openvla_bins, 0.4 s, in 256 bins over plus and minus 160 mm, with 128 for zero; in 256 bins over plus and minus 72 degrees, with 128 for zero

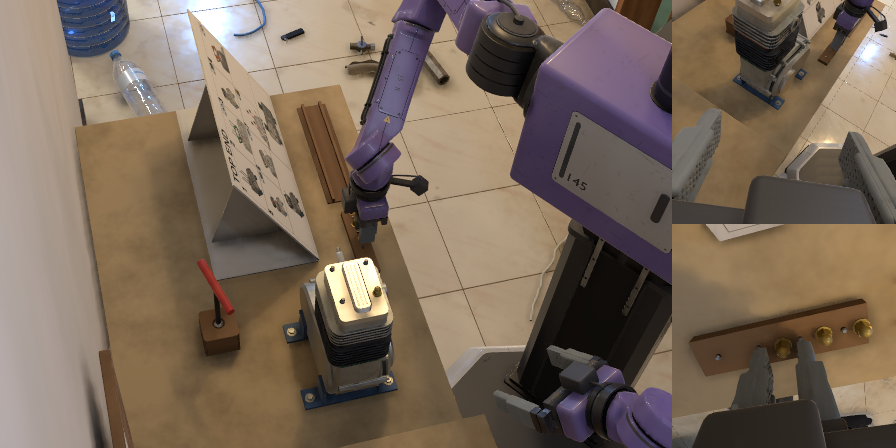R 53 11 1931, -4 59 80, -21 -79 57, 22. L 257 204 1392, -56 -15 82, 75 -51 42, 94. Base. Camera 1592, 5 -59 -80

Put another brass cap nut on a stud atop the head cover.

128 131 131 128 126 126 59 128 128 128 128 128 128 255 128 128 128
